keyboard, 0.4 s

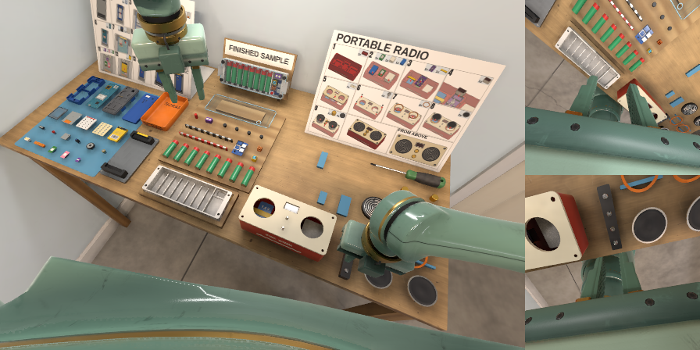R 192 523 122, 1 100 2, 92 0 -38, 21. L -150 338 399, 0 100 0, 99 0 17, 43. Base. Camera 638, 0 85 53, 100 0 0

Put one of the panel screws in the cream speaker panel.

R> d4 f47 s2
